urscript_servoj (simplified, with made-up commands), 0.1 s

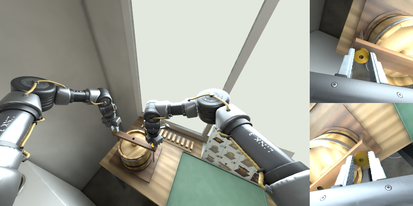R joints 89 -9 -110 80 -71 2 46, 477 49 261, 0 0 -100, -72 -69 0, 29. L joints 97 34 -126 86 -59 8 -48, 564 331 262, 0 0 -100, -18 -98 0, 28. Torso joints 934. Base. Camera 136 8 862, 78 7 -62, 9 -100 0
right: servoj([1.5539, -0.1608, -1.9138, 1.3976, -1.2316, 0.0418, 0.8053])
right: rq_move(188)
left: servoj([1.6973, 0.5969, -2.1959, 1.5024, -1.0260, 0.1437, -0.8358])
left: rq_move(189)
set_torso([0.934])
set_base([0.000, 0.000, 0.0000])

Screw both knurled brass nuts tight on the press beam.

right: servoj([1.5495, -0.1574, -1.9067, 1.3958, -1.2384, 0.0369, 1.3232])
right: rq_move(255)
left: servoj([1.7053, 0.5922, -2.2152, 1.5017, -1.0129, 0.1510, -1.3552])
left: rq_move(254)
set_base([0.000, 0.000, 0.0006])
